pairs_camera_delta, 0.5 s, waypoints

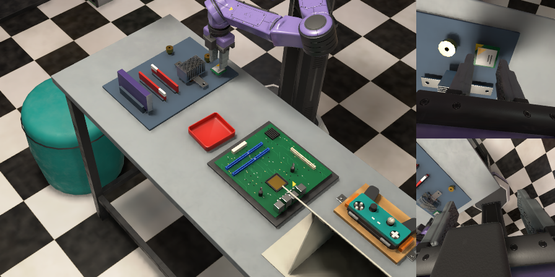R -255 -606 1808, 0 64 77, -27 -74 62, 94. L 33 -250 1867, 0 65 76, 67 57 -48, 36. Base. Camera 1325, 0 -64 -76

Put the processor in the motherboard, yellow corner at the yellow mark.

R: position x=+0 y=+0 z=+0 | L: position x=+1 y=+16 z=+18 rotation rx=+0.0 ry=+0.1 rz=+0.1 | base forward=+0 left=+0 turn_left=+0.0
